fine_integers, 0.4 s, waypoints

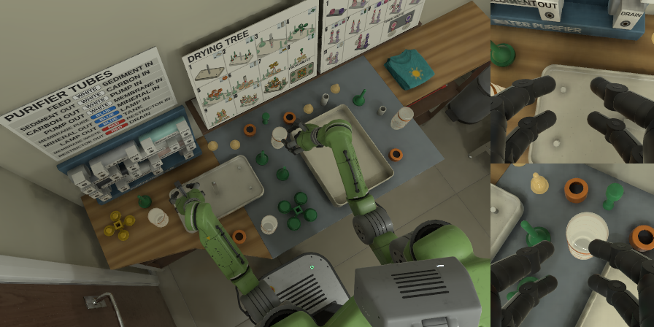R 600 -160 163, 49 29 -82, 51 -86 0, 30, tips 18 -23 146, 18 23 147, -18 23 147, -18 -23 146. L 591 275 160, 56 6 -82, 11 -99 0, 30, tips 18 23 147, 18 -23 147, -18 -23 147, -18 23 147. Base. Camera 213 228 1397, 29 -15 -95, -47 -88 -1
59977,-15966,16339,-27562,-7599,-8552,2989,1842,-2325,14639,1842,2264,14662,-1842,2263,14662,-1842,-2272,14625,59120,27487,16033,-29688,-1654,-9218,3015,1842,2328,14654,1842,-2286,14680,-1842,-2287,14680,-1842,2306,14689,0,0,0

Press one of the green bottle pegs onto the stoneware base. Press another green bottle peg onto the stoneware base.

54863,-10690,13990,-24869,-12294,-7789,3029,1842,-2246,14559,1842,2311,14629,-1842,2311,14630,-1842,-2303,14633,67298,40598,15668,-28632,-4984,-9017,3044,1842,2322,14654,1842,-2291,14697,-1842,-2291,14697,-1842,2330,14695,-9,7,0
